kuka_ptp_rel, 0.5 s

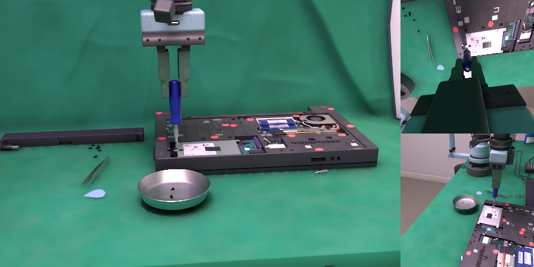R joints -22 15 113 0 90 -71, 366 147 138, 0 0 -100, 100 4 0, 19. Camera 350 -612 337, 7 94 -34, 100 -8 -2

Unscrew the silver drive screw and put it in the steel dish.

PTP_REL {A1 0.21, A2 -0.05, A3 0.04, A4 -0.03, A5 -0.12, A6 63.11}
GRIP(9.6)
